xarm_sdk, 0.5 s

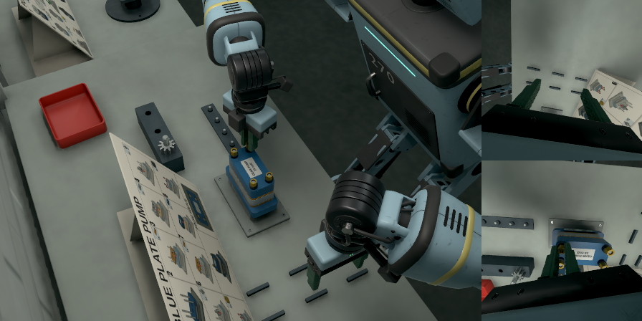R 460 -31 148, 0 0 -100, -30 95 0, 12. L 473 325 196, -1 0 -100, 100 1 -1, 78. Base. Camera 775 598 992, -26 -55 -79, -90 44 -1
right.set_servo_cartesian([459.6, -31.0, 148.3, 179.9, 0.1, -162.5])
right.set_gripper_position(94)
left.set_servo_cartesian([472.9, 324.7, 196.2, -179.7, -0.2, 90.6])
left.set_gripper_position(603)
base.move(0.0, 0.0, 0.0)

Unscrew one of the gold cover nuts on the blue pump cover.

right.set_servo_cartesian([459.4, -31.3, 148.3, 179.9, 0.1, -133.7])
right.set_gripper_position(195)
left.set_servo_cartesian([472.7, 324.3, 196.9, -179.8, -0.2, 90.6])
